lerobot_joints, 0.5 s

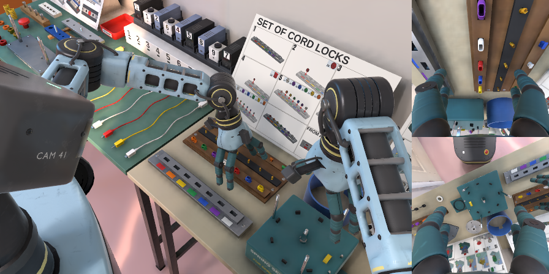R joints 89 1 -73 72 -96 106 161, 471 56 249, 0 0 -100, 0 100 0, 112, tips 19 -66 131, 19 66 131, -19 66 131, -19 -66 131. L joints 55 74 -72 102 -89 62 45, 463 309 50, 13 -31 -94, 93 37 0, 112, tips 19 65 131, 19 -66 131, -19 -66 131, -19 66 131. Torso joints 680. Base. Camera 158 -196 791, 26 63 -73, 92 -40 -2
{"right_j1.pos": 89.0, "right_j2.pos": 0.9, "right_j3.pos": -73.2, "right_j4.pos": 72.5, "right_j5.pos": -96.3, "right_j6.pos": 105.7, "right_j7.pos": 160.6, "right_grip.pos": 100, "right_thumb_x.pos": 18.6, "right_thumb_y.pos": -65.8, "right_thumb_z.pos": 131.2, "right_index_x.pos": 18.6, "right_index_y.pos": 65.7, "right_index_z.pos": 131.2, "right_middle_x.pos": -18.6, "right_middle_y.pos": 65.7, "right_middle_z.pos": 131.2, "right_ring_x.pos": -18.6, "right_ring_y.pos": -65.7, "right_ring_z.pos": 131.2, "left_j1.pos": 55.0, "left_j2.pos": 73.7, "left_j3.pos": -72.2, "left_j4.pos": 101.9, "left_j5.pos": -88.7, "left_j6.pos": 61.5, "left_j7.pos": 45.1, "left_grip.pos": 100, "left_thumb_x.pos": 18.6, "left_thumb_y.pos": 65.4, "left_thumb_z.pos": 131.1, "left_index_x.pos": 18.6, "left_index_y.pos": -65.5, "left_index_z.pos": 131.1, "left_middle_x.pos": -18.6, "left_middle_y.pos": -65.5, "left_middle_z.pos": 131.1, "left_ring_x.pos": -18.6, "left_ring_y.pos": 65.5, "left_ring_z.pos": 131.2, "t1.pos": 679.7, "forward.pos": 0.0, "left.pos": 0.0, "turn_left.pos": 0.0}

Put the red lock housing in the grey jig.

{"right_j1.pos": 89.0, "right_j2.pos": 0.9, "right_j3.pos": -73.2, "right_j4.pos": 72.5, "right_j5.pos": -96.3, "right_j6.pos": 105.7, "right_j7.pos": 160.6, "right_grip.pos": 100, "right_thumb_x.pos": 18.6, "right_thumb_y.pos": -65.8, "right_thumb_z.pos": 131.2, "right_index_x.pos": 18.6, "right_index_y.pos": 65.7, "right_index_z.pos": 131.2, "right_middle_x.pos": -18.6, "right_middle_y.pos": 65.7, "right_middle_z.pos": 131.2, "right_ring_x.pos": -18.6, "right_ring_y.pos": -65.7, "right_ring_z.pos": 131.2, "left_j1.pos": 53.8, "left_j2.pos": 72.9, "left_j3.pos": -72.7, "left_j4.pos": 100.6, "left_j5.pos": -89.1, "left_j6.pos": 60.1, "left_j7.pos": 44.2, "left_grip.pos": 92, "left_thumb_x.pos": 18.6, "left_thumb_y.pos": 60.5, "left_thumb_z.pos": 131.6, "left_index_x.pos": 18.6, "left_index_y.pos": -60.5, "left_index_z.pos": 132.0, "left_middle_x.pos": -18.6, "left_middle_y.pos": -60.5, "left_middle_z.pos": 132.1, "left_ring_x.pos": -18.6, "left_ring_y.pos": 60.5, "left_ring_z.pos": 132.1, "t1.pos": 679.7, "forward.pos": -0.1, "left.pos": 0.0, "turn_left.pos": 0.0}
